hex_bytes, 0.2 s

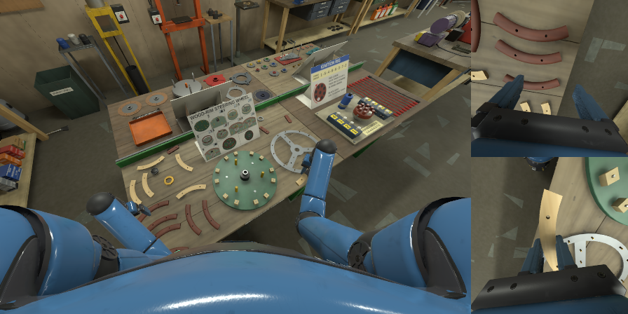R 376 746 394, 0 100 0, -87 0 49, 26. L -447 747 160, 0 100 0, -85 0 -52, 94. Base. Camera 848, 0 83 55, 100 0 0

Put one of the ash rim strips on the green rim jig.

91D90B807800800800FFF800800800800800800000800800800
